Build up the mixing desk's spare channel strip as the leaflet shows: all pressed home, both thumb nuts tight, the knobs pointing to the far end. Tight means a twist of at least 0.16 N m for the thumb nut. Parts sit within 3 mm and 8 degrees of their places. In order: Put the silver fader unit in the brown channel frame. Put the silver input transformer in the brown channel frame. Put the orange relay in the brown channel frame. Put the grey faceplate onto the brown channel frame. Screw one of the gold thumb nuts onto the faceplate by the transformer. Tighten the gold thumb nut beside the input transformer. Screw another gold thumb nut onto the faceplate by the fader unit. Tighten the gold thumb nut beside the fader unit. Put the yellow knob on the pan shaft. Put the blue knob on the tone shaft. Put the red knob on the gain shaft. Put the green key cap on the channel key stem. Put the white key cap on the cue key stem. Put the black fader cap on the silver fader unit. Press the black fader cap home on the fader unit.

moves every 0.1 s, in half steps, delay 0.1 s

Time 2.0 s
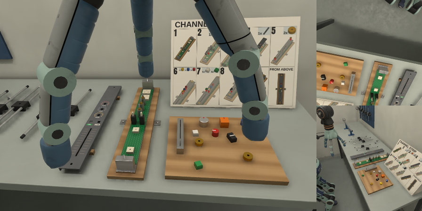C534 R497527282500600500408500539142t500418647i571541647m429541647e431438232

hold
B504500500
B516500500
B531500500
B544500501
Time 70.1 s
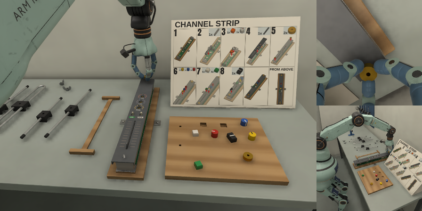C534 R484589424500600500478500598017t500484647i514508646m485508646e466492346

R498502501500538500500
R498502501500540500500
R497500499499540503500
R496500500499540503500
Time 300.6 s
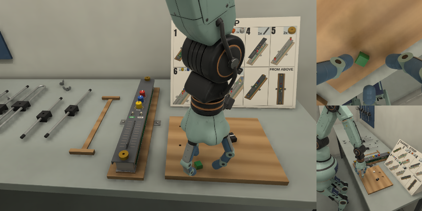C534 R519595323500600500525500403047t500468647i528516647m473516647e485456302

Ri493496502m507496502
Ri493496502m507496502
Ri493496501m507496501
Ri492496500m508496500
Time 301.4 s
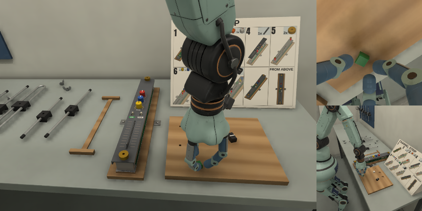C534 R519595323500600500526500403019t500469647i509505647m491505647e485456302

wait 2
R500502500
R499506498
R498508497
R498510497
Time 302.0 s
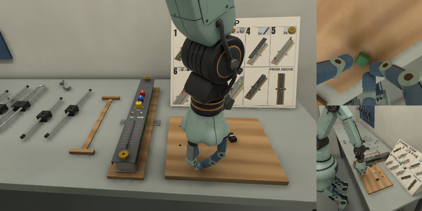C534 R519596323500600500526500403016t500469647i508504647m493504647e485456302

R499512498
R500514500
R500512500
R500508500
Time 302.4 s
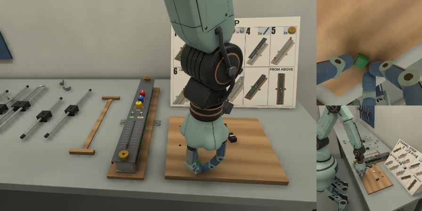C534 R519599323500600500525500403016t500469647i508504647m493504647e487458303

R500506500
R500504500
R500502500
hold
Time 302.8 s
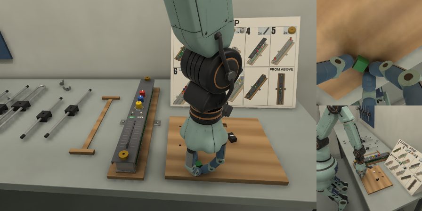C534 R519600323500600500526500403016t500469647i508504647m493504647e488458304

hold
R503500501
hold
hold
hold
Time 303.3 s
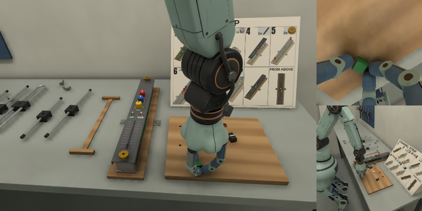C534 R519600323500600500526500403016t500469647i508504647m493504647e488458304

Rt500502502
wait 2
Rt500503501
R500502500
Rt500503501
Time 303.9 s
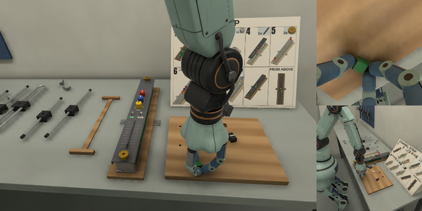C534 R519600323500600500526500403015t500470649i508504647m493504647e488458304

Rt500503501
Rt500504501
Rt500504500
Rt500506499
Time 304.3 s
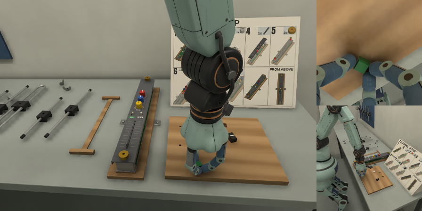C534 R519600323500600501525501403014t500472651i508504647m493504647e488458304

hold
hold
Rm501500499
Rt500511496i497498499m503498499
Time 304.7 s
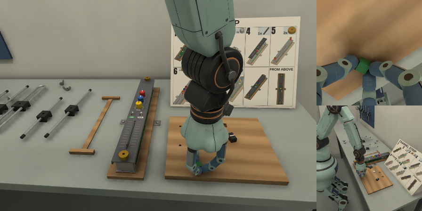C534 R519600323500600501525501403013t500475650i508504647m493504647e488458304

Rt500515494i493496496m507496496
Rt500516493i489493493m511493493
R500502500
R500500500
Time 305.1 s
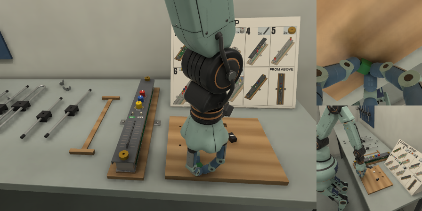C534 R519600323500600500525500403009t500478648i506505647m494505647e488458304

Rm509493494
hold
hold
hold
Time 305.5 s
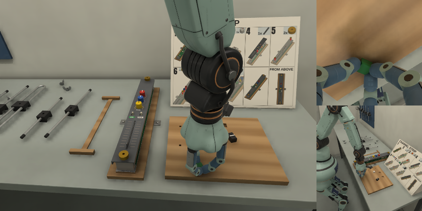C534 R519600323500600500526500403009t500479648i506505647m494506646e488458304

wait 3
R500496500t500518492i485489489m515489489
R501492502t500525487i478485482m522485482
R501490502i477485482m523485482
R500488500
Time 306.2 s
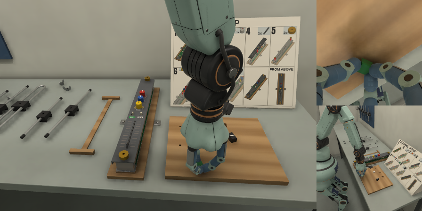C534 R519598323500600500525500403008t500480648i506505646m495505646e487457303

R499490498
R500490500
hold
hold
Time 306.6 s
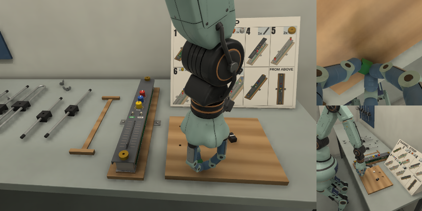C534 R519596323500600500526500403008t500480648i506506646m495506646e486456302

hold
R493486504500494500500
R485470513502486499500
R474460524501476497500
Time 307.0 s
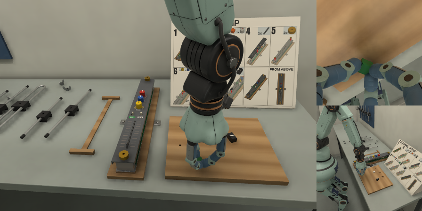C534 R518593324501600500530500405008t500480648i506506646m495506646e483454301

R466456533501470497500
R462466538501466497500
R459482541499466498500
R459492546499466498500
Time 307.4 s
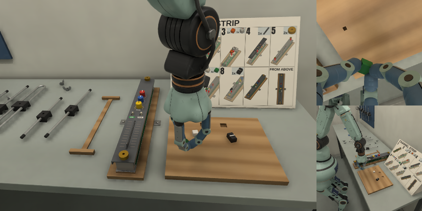C534 R511586331503600501550499413008t500480648i506506646m495506646e476450300

R460496548499466498500t500524488
R460496548501466497500
R459496546501466497500
R457494547501466497500
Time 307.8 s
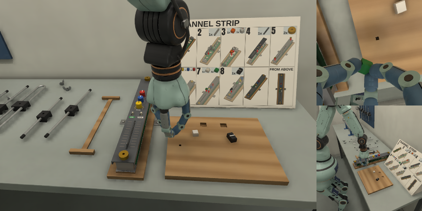C534 R502585341505600501570497429008t500480648i506506646m495506646e471450302

R457494547499466498500
R457496545498466497500
R457496545498466497500
R458494544499468498500
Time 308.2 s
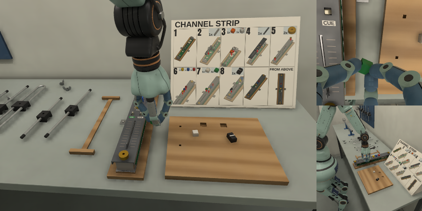C534 R492584352508600501588494452007t500480648i506506646m495506646e465450307

R461492540499468498500
R462494542499466498500
R461496545499468498500
R464506543499472498500
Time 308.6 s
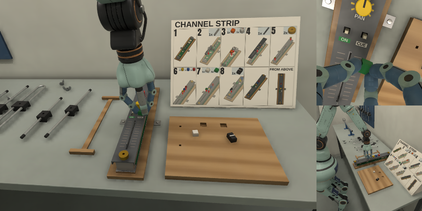C534 R483583362509600502596492475007t500480648i506506646m495506646e461451310

R471516535499478498500
R479516528500486500500
R486512519500492500500
R493506508500496500500
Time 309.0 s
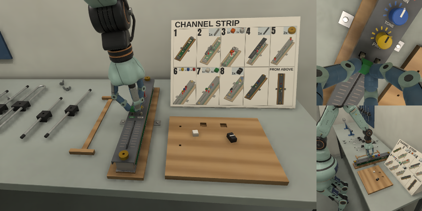C534 R478586368510599502599491487007t500480648i506506646m495506646e460454315

hold
R500500500
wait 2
R500502500
R499504498
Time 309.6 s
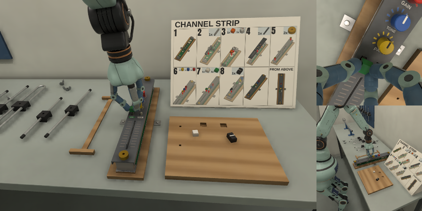C534 R478586368510599503599491487007t500480648i506506646m495506646e460454315

R499506498
R498506501
hold
R500502500
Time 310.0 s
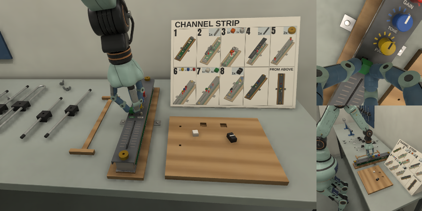C534 R478587368510599503599491487007t500480648i506506646m495506646e460455316

hold
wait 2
R500502500
R500504500
R500504500
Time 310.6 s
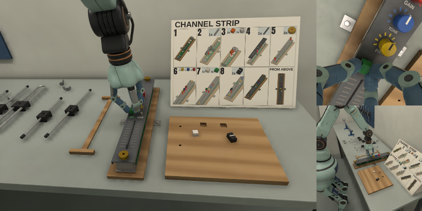C534 R477588368510599503599491487007t500480648i506506646m495506646e460455316

R500504500
R500504500
R500504500
hold
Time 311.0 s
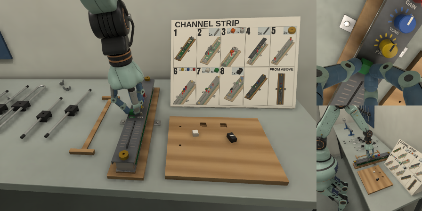C534 R477589368510599503599491487007t500480648i506506646m495506646e460456317

R500502500
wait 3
R500502500
hold
R501504502
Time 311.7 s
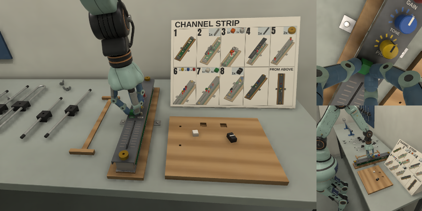C534 R477589368510599503599491487007t500480648i505506646m495506646e460456317

R501506502
R501508502
hold
R500508500
R500510500
R500510500
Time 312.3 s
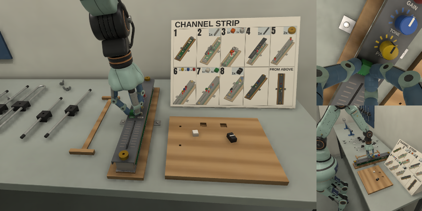C534 R478589368510599503599491487008t500480647i505506646m495506646e460456318

hold
hold
R500508500
R500506500
R500504500
R500502500
R502500499
R502498499
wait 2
Rt500493498i503499500m496499500
Rt500494498m496499501
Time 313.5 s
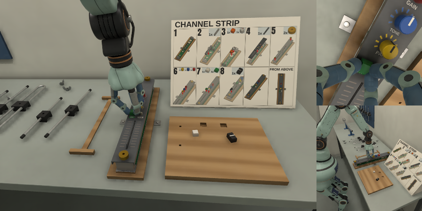C534 R478589368510599503599491487009t500479647i506506646m495506646e460456317

Rt500494497
Rt500492498
Rt500488501i502499501m497498501
Rt500491502i502498500m496497500
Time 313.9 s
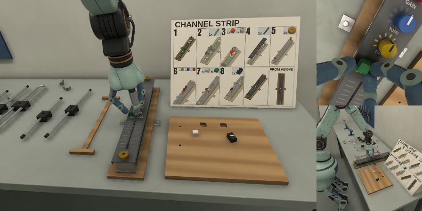C534 R478589368510599503599491487019t500468645i508506647m492506647e460456317

Ri502497501m496497500
Rt500499501m497497499
Ri501496500m500498499
Ri500496499m504500499
Rm504502499
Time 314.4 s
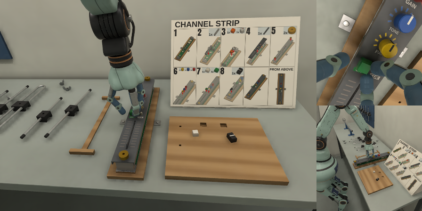C534 R478589368510599503599491487023t500463647i509505647m488503646e460456317

Ri499496498m507503500
Rm508504500
R500502500i499496497
R503502498i499496498m503500499
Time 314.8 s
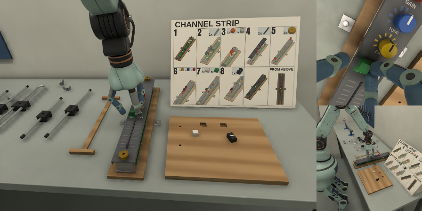C534 R478589368510599503599491487021t500463647i509505646m495508647e460456317

R505500497m498498499
R503498498i498497499m497497499
R502494499i497500500m497498500
R500490500i497502501m498499500
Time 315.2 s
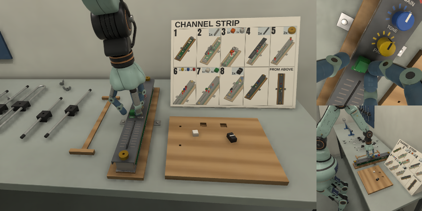C534 R479589368510599503599491487020t500463647i508502645m493505646e461456317

R500488500i498504502
R500486500t500501500i501502501
R500486500t500502500
R498488501
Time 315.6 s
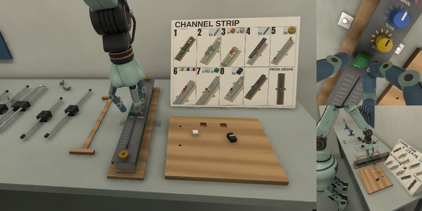C534 R479586368510599503599491487020t500464647i508505647m492505646e460454315

R498492501
Rt500501500
hold
hold
R507494496499506503500
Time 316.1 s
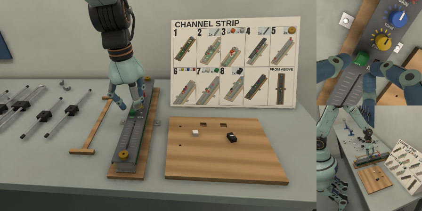C534 R478585368510599503599491487020t500466647i508505647m492505646e460454314

R514486492500514504500
R521486488502524503500
R525490484502530503500
R532496484500532504500
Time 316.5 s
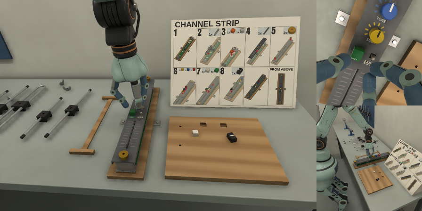C534 R482582366507600502596493474019t500466647i508505647m492505646e462452311

R536502487500532504500
R534506488501532502500
R533506486501534502500
R536508487500534504500
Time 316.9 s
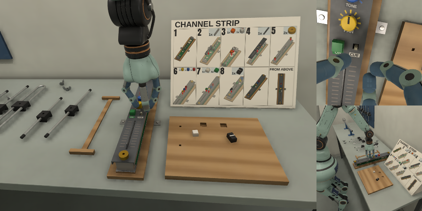C534 R489583363505600501587496452019t500466647i508505647m492505646e465453311

R537508488500532504500
R537508488499532503500
R534506488499532503500
R534506488499532503500
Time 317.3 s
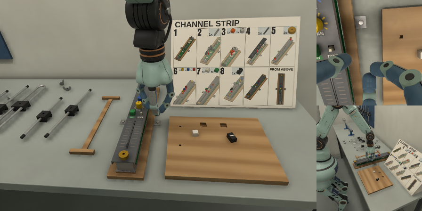C534 R497584360502600501573499432019t500466647i508505647m492505646e470455311

R534508488501532502500
R536508487501534502500
R537506488499534503500
R535506489498532501500
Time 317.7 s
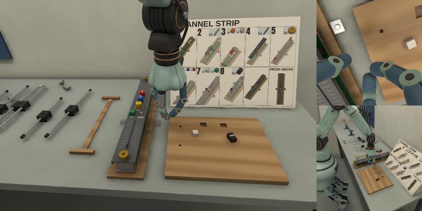C534 R505586357500600500553500415019t500466647i508505647m492505646e474456311

R536506487499532498500
R536506487500532500500
R536508487500532500500
R534512488500532500500
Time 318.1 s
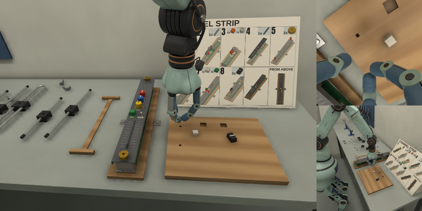C534 R513587355499600500531500405019t500466647i508505647m492505646e479458311

R533516486499532498500
R530526488499526498500
R525532491500520500500
R517532493500514500500
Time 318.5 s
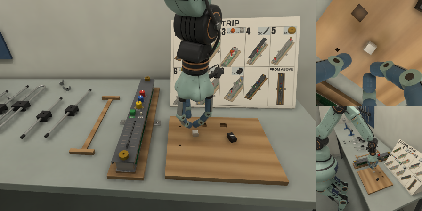C534 R519592352500600500511500401019t500466647i508505647m492505646e484462313

R510522494502508499500
R503512496
hold
R500500500
